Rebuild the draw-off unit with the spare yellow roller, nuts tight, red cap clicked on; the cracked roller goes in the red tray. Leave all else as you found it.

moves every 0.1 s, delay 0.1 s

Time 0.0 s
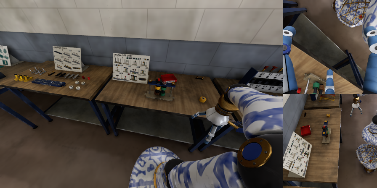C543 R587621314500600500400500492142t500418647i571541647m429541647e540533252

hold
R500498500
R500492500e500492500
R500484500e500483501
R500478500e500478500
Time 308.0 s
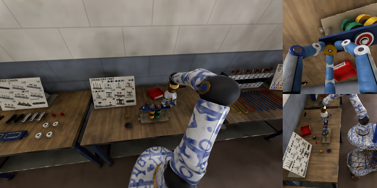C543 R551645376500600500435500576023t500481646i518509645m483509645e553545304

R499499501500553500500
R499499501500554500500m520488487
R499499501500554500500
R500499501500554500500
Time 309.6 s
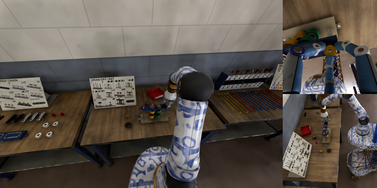C543 R551645376500600500566500425023t500482645i517510645m482510646e536544306

R500499500500531500500t500515492i480489488
R500499500500512500500t500515493i481489489m520488489
Rt500514493
Ri481490489
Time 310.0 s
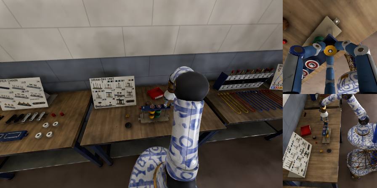C543 R551645376500600500534500406023t500482646i517510646m483510646e534544306

hold
Rm519489489
R500499501500499500500t500507497i490495495m510494495
R500499500500497500500t500499500i500499500m501500500
R500499500500495500500i501500500m499500500
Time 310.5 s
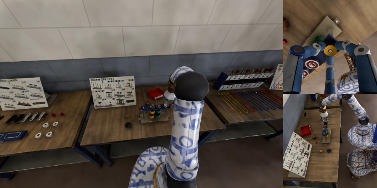C543 R551645376500600500536500407025t500481646i518511646m482511646e535544306

R500499500500493500500t500498500i501500500m499501500
R500500500500481500500t500498500i501500500m499501500
R500500500500463500500t500497500i502501500m498501500
R500500500500451500500t500494500i505502500m496503500
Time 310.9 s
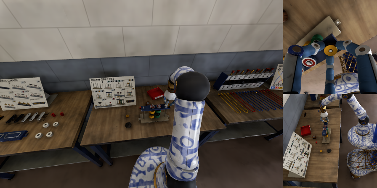C543 R551645376500600500562500421030t500478646i520511646m480512647e536544306

R500500500500446500500i505503500m495503500
R500500500500445500500i503502500m497502500e513499498
R500500500500446500500t500498501
R501500500500447500500
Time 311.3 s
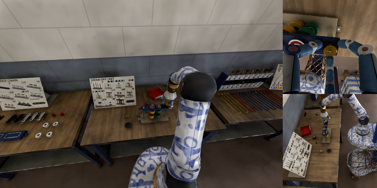C543 R550645377500600500599500489039t500473646i524514646m476514647e540544306

R500500500500447500500
R500499499500447500500
R501499499500446500500
R501500500500446501500
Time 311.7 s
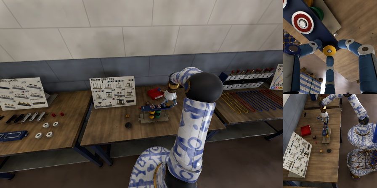C543 R551645376501600500578499563040t500472647i524514646m476514647e544544305

R500500500500446501500
R500500500500446500500
R500500500500446500500
R500500500500445500500e514503499
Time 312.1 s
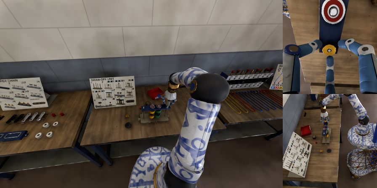C543 R551645376500600500510500600040t500472647i524514646m476514647e548544304

R500500500500446500500
R500500500500446500500
R500500500500446500500
R500500500500447500500
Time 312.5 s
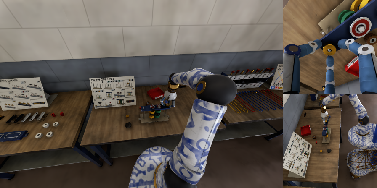C543 R551645376500600500436500576040t500472647i524514646m476514647e553545304

R500500500500446500500
R500500500500446500500
R500500500500446500500
R501499500500446500500e517506500
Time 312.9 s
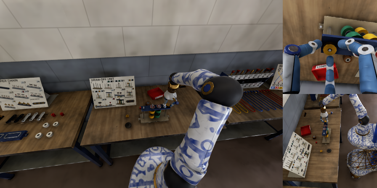C543 R550645376500600500400500507040t500472647i524514646m476514647e558547303

R500499500500447500500
R501500500500446500500
R500501499500446500500
R500500500500446500500
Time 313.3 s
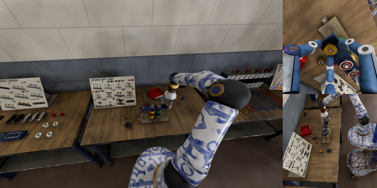C543 R551645377500600500424500435040t500472647i524514646m476514647e565549303

R500500500500446500500
R500500500500459500500
R500500500500480500500
R500500500500494500500
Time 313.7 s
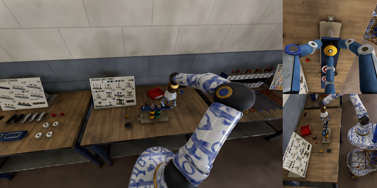C543 R551645377500600500473500404040t500472647i524514646m476514647e570552303

hold
hold
R500500499500502500500t500506500i496497500m505497500
R500499499500503500500t500512500i491495500m509494500
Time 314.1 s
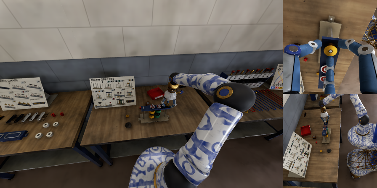C543 R551645376500600500473500404038t500473647i524514646m476514647e570552303

R500499500500504500500t500513500i490494500m510494500
R500500500500507500500t500506500i491495500m506496500
R500500500500511500500t500505497i496498498m505496497
R500501500500517500500t500513493i486492492m515490491
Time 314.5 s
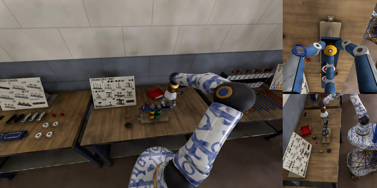C543 R551645376500600500463500407026t500480648i518510648m481511648e569551303

R500501500500531500500t500521488i476487484m524485484
R499500500500546500500t500517492i480489488m520487488
R499499500500553500500t500517492m520487488
R499499500500554500500t500519490i478488486m522486486e488495500
